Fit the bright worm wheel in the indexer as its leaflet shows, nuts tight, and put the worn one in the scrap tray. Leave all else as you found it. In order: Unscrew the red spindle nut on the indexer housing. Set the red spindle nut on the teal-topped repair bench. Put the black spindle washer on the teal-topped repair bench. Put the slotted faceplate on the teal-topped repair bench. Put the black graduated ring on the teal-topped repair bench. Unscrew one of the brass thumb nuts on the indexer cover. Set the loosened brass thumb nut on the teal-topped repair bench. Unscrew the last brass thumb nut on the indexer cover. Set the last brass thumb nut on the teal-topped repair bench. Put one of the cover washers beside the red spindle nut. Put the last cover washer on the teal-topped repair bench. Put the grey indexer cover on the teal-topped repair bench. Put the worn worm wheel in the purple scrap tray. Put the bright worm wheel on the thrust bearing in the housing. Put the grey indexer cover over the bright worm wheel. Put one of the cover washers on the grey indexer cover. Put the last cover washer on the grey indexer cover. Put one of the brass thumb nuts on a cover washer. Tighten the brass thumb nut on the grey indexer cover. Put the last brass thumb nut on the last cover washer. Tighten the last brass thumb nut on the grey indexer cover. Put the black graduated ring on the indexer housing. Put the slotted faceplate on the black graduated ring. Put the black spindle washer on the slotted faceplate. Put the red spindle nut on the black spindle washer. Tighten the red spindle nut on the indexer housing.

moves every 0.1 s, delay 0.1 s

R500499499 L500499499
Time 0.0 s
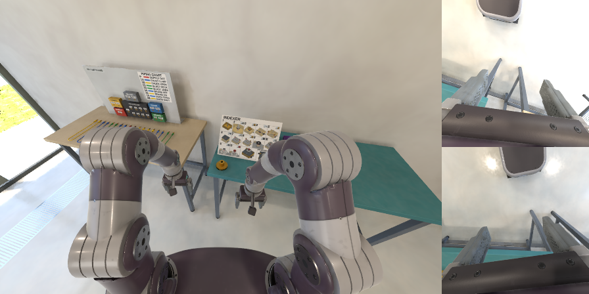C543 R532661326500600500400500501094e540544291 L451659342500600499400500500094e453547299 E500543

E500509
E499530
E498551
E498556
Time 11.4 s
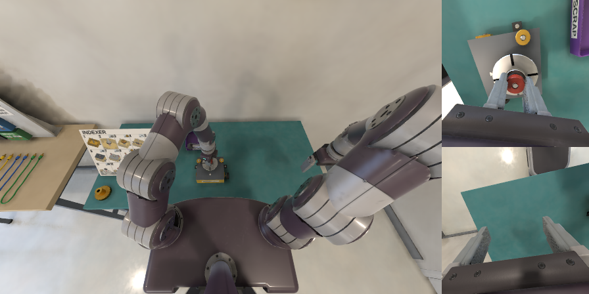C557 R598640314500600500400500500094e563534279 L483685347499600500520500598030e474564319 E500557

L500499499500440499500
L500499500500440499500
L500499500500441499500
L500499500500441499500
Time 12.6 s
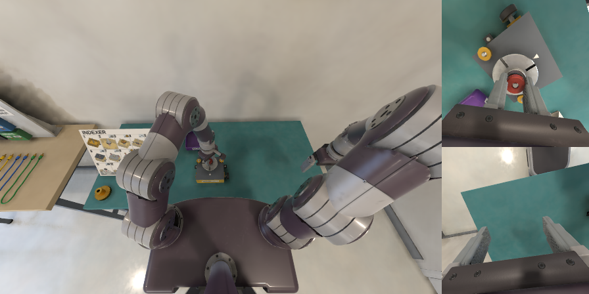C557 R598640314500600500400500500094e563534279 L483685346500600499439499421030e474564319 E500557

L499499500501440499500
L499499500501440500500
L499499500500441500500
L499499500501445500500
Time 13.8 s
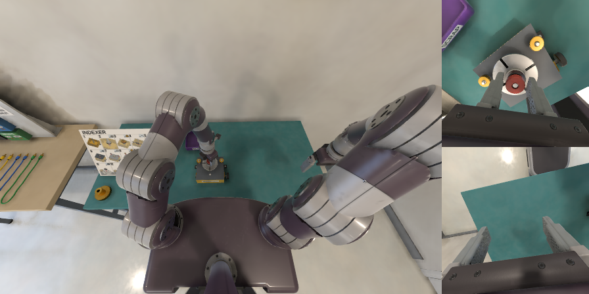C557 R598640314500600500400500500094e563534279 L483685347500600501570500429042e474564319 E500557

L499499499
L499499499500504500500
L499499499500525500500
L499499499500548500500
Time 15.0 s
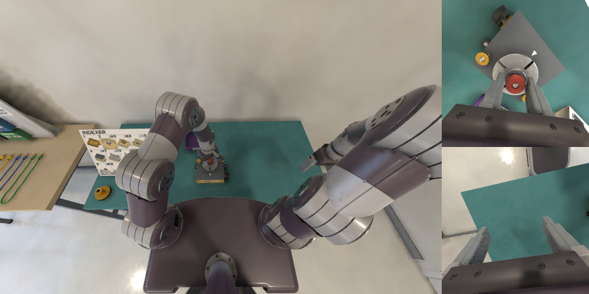C557 R598640314500600500400500500094e563534279 L483685346501600499414500449039e473564319 E500557

L499499499501560500500
L499499499500559501500
L499499499500559501500
L500499499500559500500
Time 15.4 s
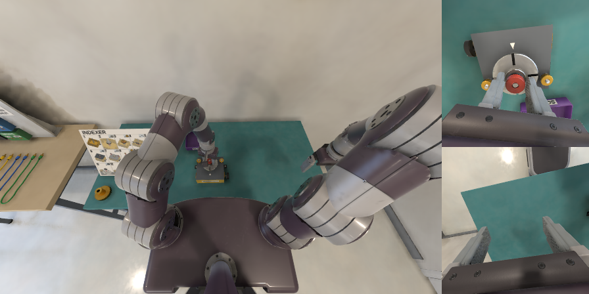C557 R598640314500600500400500500094e563534279 L483685346500600499407500536039e474564319 E500557

L499499499500559500500
L499499499501560500500
L499499499501560500500
L499499499500560501500
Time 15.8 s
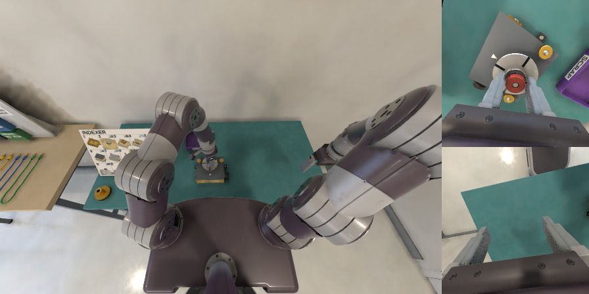C557 R598640314500600500400500500094e563534279 L483685346500600500470500595039e474564319 E500557

L499500499500560501500
L499500499500559500500
Re500501500 L499499498500559500500e501498503
L499499499501559500500
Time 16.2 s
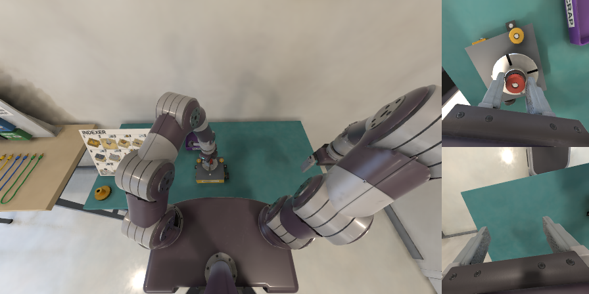C557 R598640314500600500400500500094e563534279 L483685346499600500555501583039e474564319 E500557

L499499499501560500500
L499499499500555500489
L499499499500534500500
L500500499500512500500
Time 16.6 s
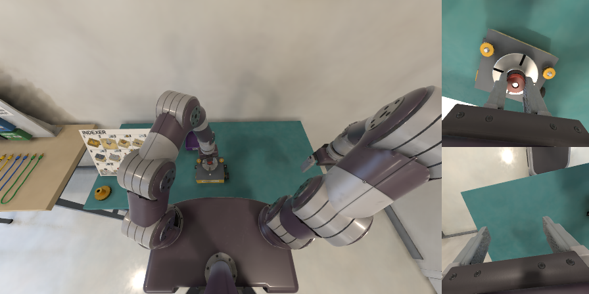C557 R598640314500600500400500500094e563534279 L483685346500600500599500516031e474564319 E500557

hold
L500499499500496500500
L499499499500475500500
L499499499501452500500
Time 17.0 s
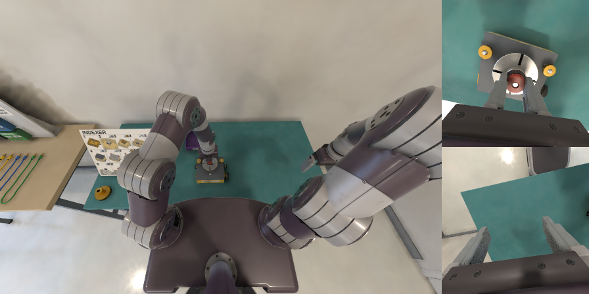C557 R598640314500600500400500500094e563534279 L483685346500600500598500518031e474564319 E500557

L499499499501442500500
L499499499500441499500
L499499499500441499500
L499499498500440499500
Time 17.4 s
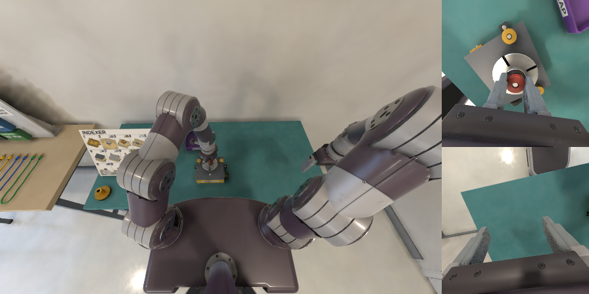C557 R598641314500600500400500500094e563534279 L483685346499600500551500586031e474564319 E500557

L499499498500440499500
L499499498500440500500
L499499498500440500500
L499499498500440499500
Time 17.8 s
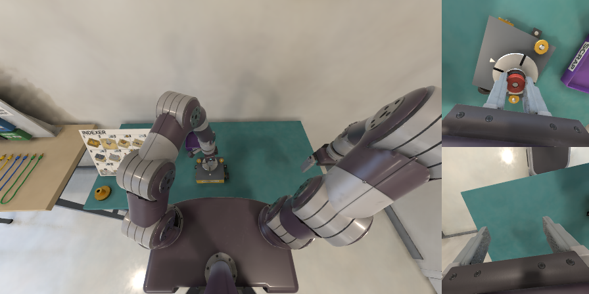C557 R598641314500600500400500500094e563534279 L483685346499600500465500594031e474564319 E500557

L499499498500440499500
L499499498500440499500
L499499498499440499500
L499499498499441499500
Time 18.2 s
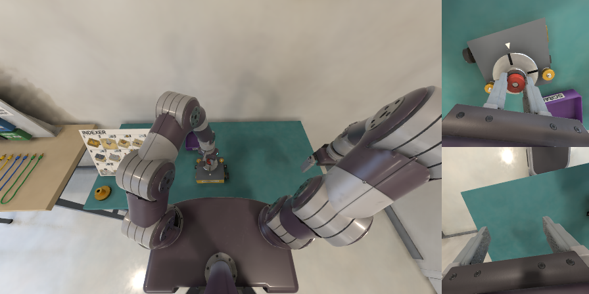C557 R598640314500600500400500500094e563534279 L483685346500600500405500531031e474564319 E500557

L500499498500440500500
L500499498500441500500
L500499498500441499500
L500499498500440499500
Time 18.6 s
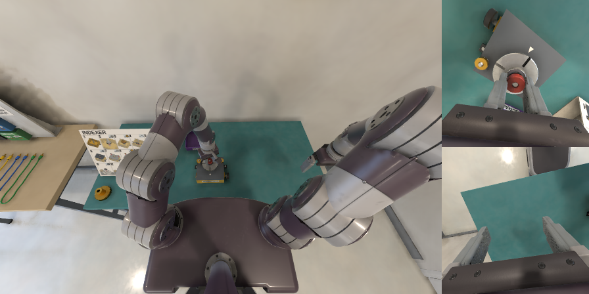C557 R598640314500600500400500500094e563534279 L483685346500600500416499445031e474564319 E500557

L500499498500440499500
L500499498500440499500
L500499498500441499500
L500499498500441499500
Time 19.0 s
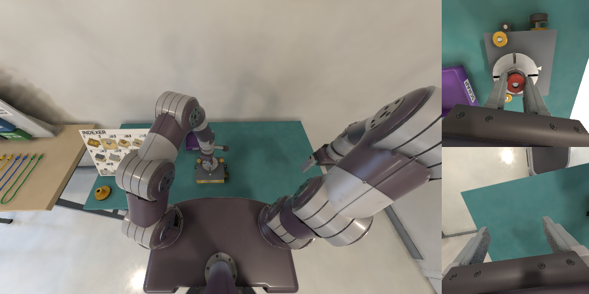C557 R598640314500600500400500500094e563534279 L483685346500600500490500400031e474564319 E500557

L500499498500440499500
L500499498500444499500
L500499499500465500500
L500500499500488500500
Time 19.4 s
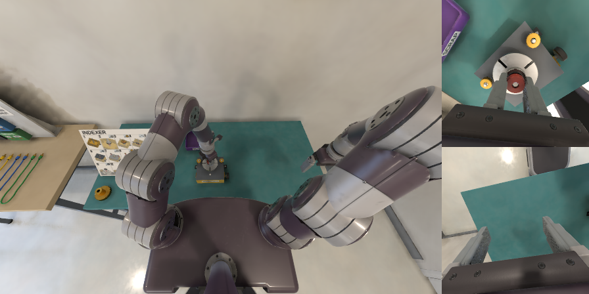C557 R598640314500600500400500500094e563534279 L483685346500600500567500426031e474564319 E500557

hold
hold
L500500499500500500509
hold
